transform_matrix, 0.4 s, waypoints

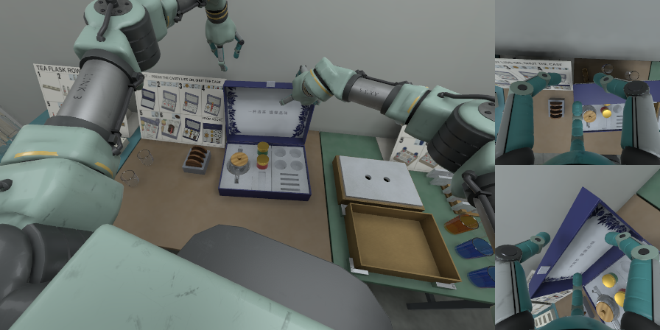R 731 93 301, 72 30 -63, -58 -24 -78, 94, tips 0 -55 147, 47 27 147, -48 28 147. L 736 367 370, 36 9 -93, 68 -71 19, 57, tips 0 37 146, 32 -18 146, -32 -19 146. Base. Head 22 52. Camera 98 30 690, 56 23 -80, 37 -93 0
right matrix: 0.386 -0.582 0.716 0.731 -0.922 -0.245 0.299 0.093 0.002 -0.776 -0.631 0.301; gripper: 0.094; thumb: 0.000 -0.055 0.147; index: 0.047 0.027 0.147; middle: -0.048 0.028 0.147
left matrix: 0.645 0.676 0.357 0.736 0.697 -0.712 0.088 0.367 0.314 0.192 -0.930 0.370; gripper: 0.057; thumb: 0.000 0.037 0.146; index: 0.032 -0.018 0.146; middle: -0.032 -0.019 0.146
base: 0.000 0.000 0.000
head: 0.380 0.915

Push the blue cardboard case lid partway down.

right matrix: 0.358 -0.592 0.722 0.756 -0.933 -0.207 0.293 0.104 -0.024 -0.779 -0.627 0.283; index: 0.048 0.027 0.147; middle: -0.047 0.027 0.147
left matrix: 0.645 0.675 0.357 0.736 0.696 -0.712 0.089 0.366 0.314 0.191 -0.930 0.370; thumb: 0.000 0.036 0.146; index: 0.031 -0.018 0.146
head: 0.382 0.914
